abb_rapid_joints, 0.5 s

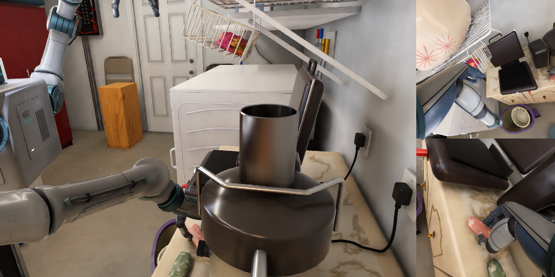R joints 86 67 77 118 37 56 -145, 524 -176 15, 0 0 -100, 96 30 0, 21, tips 16 32 121, 21 69 123, 4 68 123, -13 66 120, -27 65 108. L joints 170 38 66 86 -18 -120 85, 407 146 560, 0 0 -100, -100 -3 0, 93, tips 15 10 122, 21 -103 119, 4 -105 123, -13 -106 119, -28 -102 98. Torso joints 760. Camera 490 -742 479, 12 93 -34, 99 -14 -3
T_ROB_R: MoveAbsJ [85.5,67.0,76.7,118.4,36.9,55.8,-145.3], vmax, fine, tool0;
T_ROB_R: g_MoveTo 21.5;
T_ROB_R: Set_thumb [15.9,32.0,120.6];
T_ROB_R: Set_index [21.2,69.3,122.9];
T_ROB_R: Set_middle [3.6,67.6,122.8];
T_ROB_R: Set_ring [-12.6,65.6,119.8];
T_ROB_R: Set_little [-27.0,64.6,107.7];
T_ROB_L: MoveAbsJ [169.7,38.0,65.7,85.9,-17.6,-120.5,85.2], vmax, fine, tool0;
T_ROB_L: g_MoveTo 93.1;
T_ROB_L: Set_thumb [15.0,9.7,122.0];
T_ROB_L: Set_index [21.3,-103.4,119.1];
T_ROB_L: Set_middle [4.0,-104.9,122.9];
T_ROB_L: Set_ring [-12.6,-105.6,119.4];
T_ROB_L: Set_little [-28.3,-101.5,98.4];
Set_torso [760.0];

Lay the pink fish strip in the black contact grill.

T_ROB_R: MoveAbsJ [86.9,67.8,79.4,120.0,39.3,59.5,-148.3], vmax, fine, tool0;
T_ROB_R: g_MoveTo 6.7;
T_ROB_R: Set_thumb [15.9,40.0,118.4];
T_ROB_R: Set_index [21.1,63.7,122.0];
T_ROB_R: Set_middle [3.8,63.9,121.7];
T_ROB_R: Set_ring [-12.5,64.3,119.5];
T_ROB_R: Set_little [-27.1,64.9,107.7];
